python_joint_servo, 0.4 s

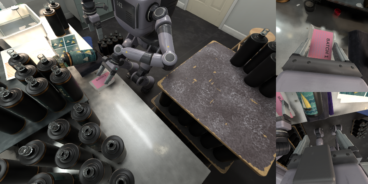R joints 118 0 -97 77 -62 89 -104, 401 47 189, 0 0 -100, 0 -100 0, 94. L joints 61 57 -73 120 28 -70 -110, 519 248 30, 74 1 -67, 2 -100 0, 75. Torso joints 225. Camera 692 775 705, -35 -39 -85, -76 65 2
right.servo_j([2.053, -0.009, -1.694, 1.352, -1.074, 1.561, -1.812])
right.gripper.move(0.094)
left.servo_j([1.061, 0.988, -1.282, 2.100, 0.489, -1.228, -1.915])
left.gripper.move(0.075)
torso.move(0.225)

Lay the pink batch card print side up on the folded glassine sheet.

left.servo_j([1.062, 0.988, -1.281, 2.100, 0.489, -1.228, -1.915])
left.gripper.move(0.088)
